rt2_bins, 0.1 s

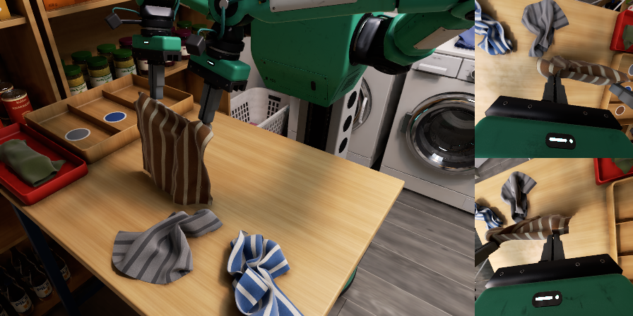R 576 -76 218, 27 14 -95, 1 -99 -14, 2. L 576 80 219, 26 -14 -96, -2 -99 14, 3. Base. Camera 995 529 551, -61 -54 -58, -66 75 -1

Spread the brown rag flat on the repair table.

0 123 128 119 128 131 129 255 122 128 119 129 132 128 243 128 128 128
